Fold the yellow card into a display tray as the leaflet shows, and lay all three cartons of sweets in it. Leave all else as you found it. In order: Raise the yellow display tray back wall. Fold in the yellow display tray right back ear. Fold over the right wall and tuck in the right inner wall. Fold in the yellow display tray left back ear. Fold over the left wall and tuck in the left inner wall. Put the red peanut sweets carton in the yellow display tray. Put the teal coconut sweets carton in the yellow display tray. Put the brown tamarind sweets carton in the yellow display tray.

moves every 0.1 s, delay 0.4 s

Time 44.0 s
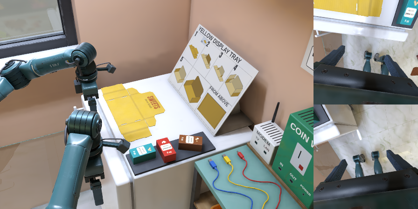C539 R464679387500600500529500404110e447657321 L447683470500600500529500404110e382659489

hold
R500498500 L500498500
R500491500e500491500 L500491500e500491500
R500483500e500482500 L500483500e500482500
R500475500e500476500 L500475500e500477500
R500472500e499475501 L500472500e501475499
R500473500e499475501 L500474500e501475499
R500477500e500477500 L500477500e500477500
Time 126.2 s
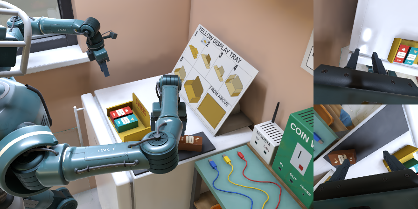C539 R518704460500600500400500500093e506646386 L449692541516598507543500410035e368646553

hold
hold
hold
R499509497501499500514
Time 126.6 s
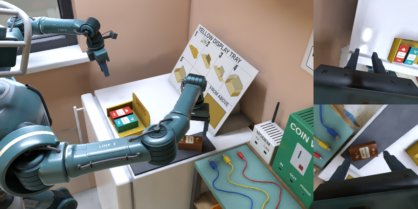C539 R535706462499600499401500513093e505649394 L449692541516598507543500410035e368646553

R499518494
R499524495
R500523498
R500518499
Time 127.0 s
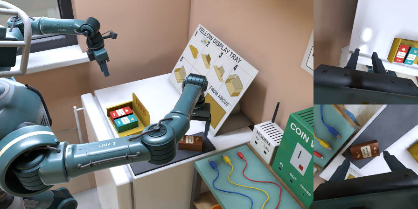C539 R536706463500600499401500513093e505649395 L449692541516598507543500410035e368646553

R500512499
hold
R500502500
hold
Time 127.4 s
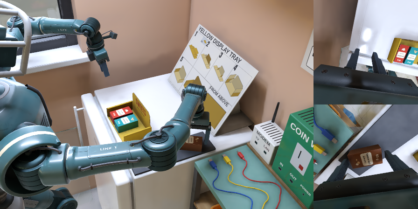C539 R536715461500600500401500512105e506653393 L449692541516598507543500410035e368646553

hold
R500500500500500500496
hold
R500500500500500500496
hold
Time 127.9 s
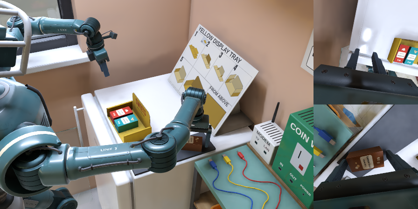C539 R536718461500600500401500512107e506654393 L449692541516598507543500410035e368646553

R500500500500500500496
hold
R500500500500500500496
hold
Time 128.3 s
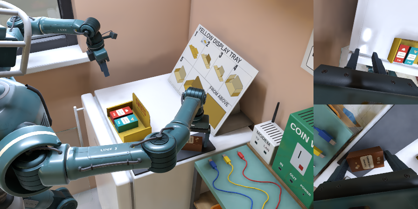C539 R536718461500600500401500512099e506654393 L449692541516598507543500410035e368646553

R500500500500500500496
hold
R500500500500500500496
hold
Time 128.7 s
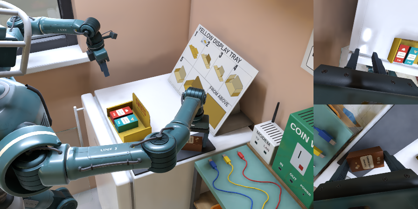C539 R536718461500600500401500512091e506654393 L449692541516598507543500410035e368646553

R500500500500500500496
hold
R500490500500500500496
R500473500
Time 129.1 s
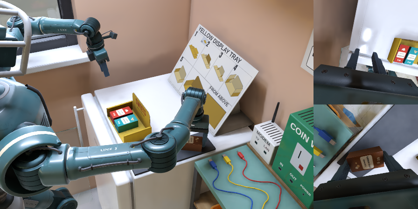C539 R536718461500600500401500512084e506654393 L449692541516598507543500410035e368646553

R494463499500498500505
R484468497499493500500e499481491
R471480495499489500500
R459491493500488500500
R450498492500488500500
R445501491500489500500
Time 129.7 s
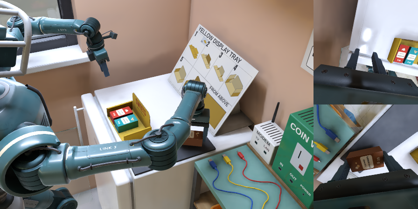C539 R535709461500600500401500511084e506650392 L449692541516598507543500410035e368646553

R445501492500489501500
R446501492500488501500
R449500497500488501500
R453500505500488501500e499495512
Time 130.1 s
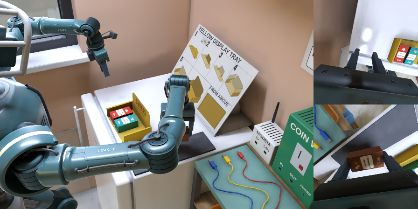C539 R519704458501600500400501495084e506646385 L449692541516598507543500410035e368646553

R461500519499488501500
R470501532499489500500
R476502541500489500500
R479503545501488500500
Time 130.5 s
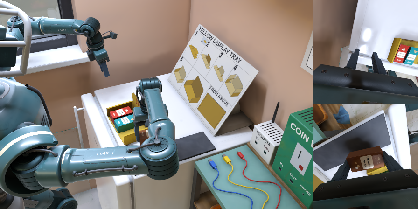C539 R497704455501600500402501479084e506646381 L449692541516598507543500410035e368646553

R483503537501490500500
R491501520
hold
hold
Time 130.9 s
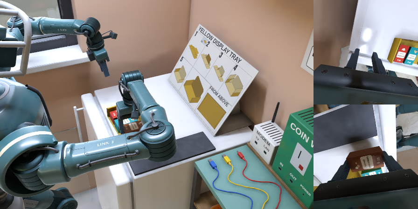C539 R484704467501600499407500463084e504644396 L449692541516598507543500410035e368646553

hold
R503512500
R505524500
R505529500
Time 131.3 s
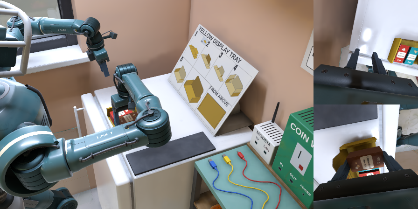C539 R480705477501600500411501455084e502645406 L449692541516598507543500410035e368646553

R503526500
R501519501500500500500
R501513500
R501506500
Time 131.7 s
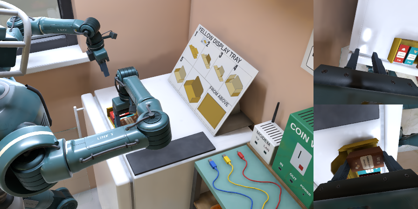C539 R481710477501600500411501455084e502648406 L449692541516598507543500410035e368646553

hold
R500500500
hold
R500500500500500500514
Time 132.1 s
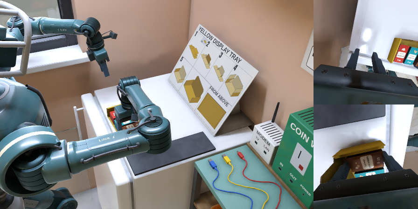C539 R482718477501600500411500455084e502652406 L449692541516598507543500410035e368646553

R500500500500500500509
hold
hold
R500497500
R500485500
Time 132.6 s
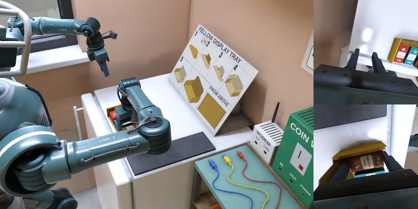C539 R482719477501600500411501455089e502652406 L449692541516598507543500410035e368646553

R500472499e499483499
R494466498
R488466495
R482466492
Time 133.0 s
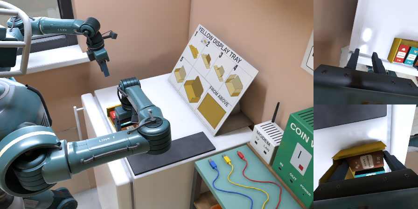C539 R482719477501600500411500455093e502652406 L449692541516598507543500410035e368646553

R481468490
R487479493
R495492497
hold
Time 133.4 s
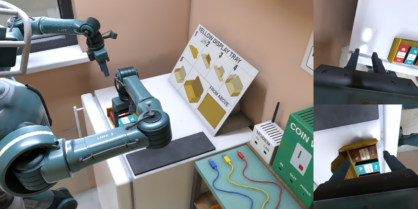C539 R479706476501600500411501455093e502645405 L449692541516598507543500410035e368646553

hold
hold
hold
hold
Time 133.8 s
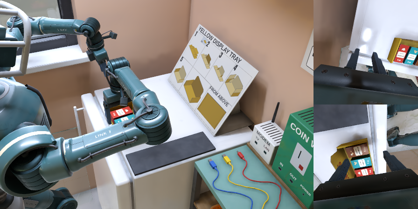C539 R474697473501600500411501455093e502641404 L449692541516598507543500410035e368646553

hold
hold
hold
hold
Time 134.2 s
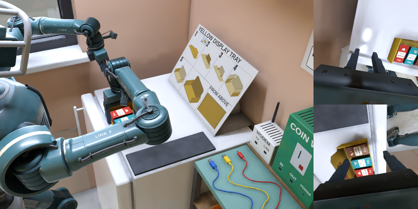C539 R474697473501600500411501455093e502641404 L449692541516598507543500410035e368646553

hold
hold
hold
hold
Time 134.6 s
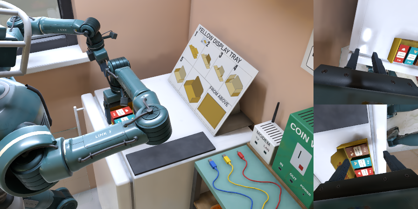C539 R474697473501600500411501455093e502641404 L449692541516598507543500410035e368646553

done
